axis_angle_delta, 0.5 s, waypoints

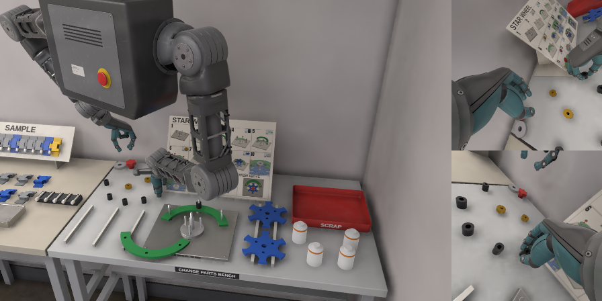R 204 127 14, 0 0 -100, 66 75 0, 10, tips 15 34 124, 24 58 126, 6 60 125, -10 40 63. L 221 320 141, 0 0 -100, -94 34 0, 25, tips 15 -27 124, 24 -67 126, 7 -67 125, -10 -40 66. Base. Camera -622 -822 860, 70 53 -48, 60 -80 0

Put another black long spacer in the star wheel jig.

right position: -3.0 -5.4 6.5; rotation: 0.00 0.08 1.00 0.5; gripper: 0.0; thumb: 0.1 1.1 -0.3; index: -0.1 -0.6 -0.2; middle: 0.0 -0.5 -0.2; ring: 0.0 0.0 -0.5
left position: 0.0 0.0 0.0; rotation: 0.73 -0.67 -0.17 0.5; gripper: 2.6; thumb: 0.0 0.0 0.0; index: 0.0 0.0 0.0; middle: 0.0 -0.1 0.0; ring: 0.0 0.0 -0.1
base: 0.0 0.0 0.0
